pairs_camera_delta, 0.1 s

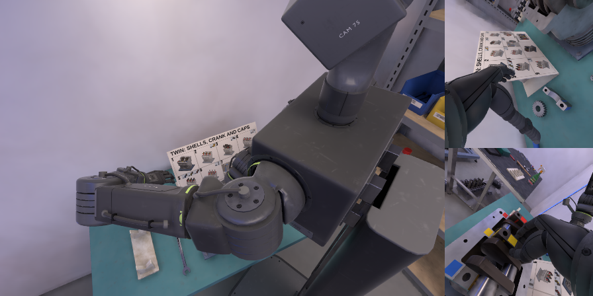R -6 212 862, -1 69 73, -89 33 -32, 18, tips 13 23 104, 18 54 105, 3 54 105, -10 53 102, -23 52 91. L -254 163 952, -15 51 84, -82 41 -40, 81, tips 13 25 94, 18 -103 95, 3 -104 96, -11 -104 93, -24 -100 76. Base. Camera 976, -4 -70 -72

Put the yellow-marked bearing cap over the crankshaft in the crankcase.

R: position x=+0 y=+0 z=+0 grip=+3 thumb thumb_x=+0 thumb_y=-2 thumb_z=+0 index index_x=+0 index_y=+1 index_z=+1 middle middle_x=+0 middle_y=+1 middle_z=+0 ring ring_x=+0 ring_y=+1 ring_z=+0 little little_x=+0 little_y=+1 little_z=+0 | L: position x=+0 y=+0 z=+0 thumb thumb_x=+0 thumb_y=+0 thumb_z=+0 index index_x=+0 index_y=+0 index_z=+0 middle middle_x=+0 middle_y=+0 middle_z=+0 ring ring_x=+0 ring_y=-1 ring_z=+0 little little_x=+0 little_y=-1 little_z=-1 | base forward=+0 left=+0 turn_left=+0.0
